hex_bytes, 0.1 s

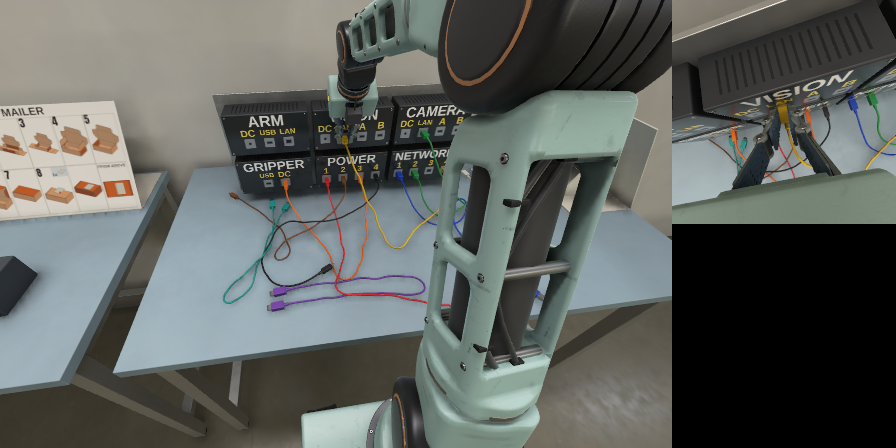R 23 343 667, -6 84 53, 99 0 11, 15. Base. Head -8 45. Camera 558, 0 71 71, 100 0 0

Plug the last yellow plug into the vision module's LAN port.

7FC7FC7C6800800800CF6800800800800800
